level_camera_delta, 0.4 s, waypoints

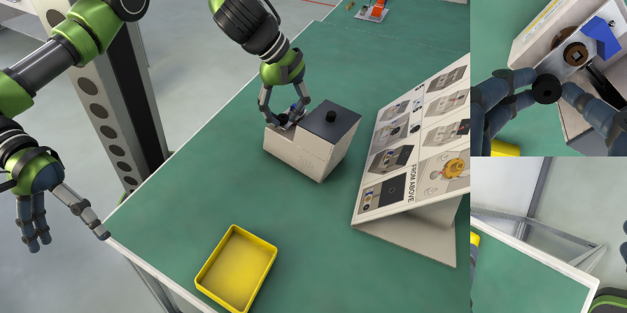R -274 427 212, 31 80 -51, -91 41 9, 126, tips 0 -75 146, 12 74 147, -12 74 147. L 111 406 494, 14 98 -13, 99 -14 1, 21, tips 0 19 146, 12 -19 146, -12 -18 147. Base. Camera 522, 0 74 67, 100 0 0

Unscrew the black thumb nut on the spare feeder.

R500500500500500500500 L499500502488417511483t500491497i500505498m500507497 B500500500
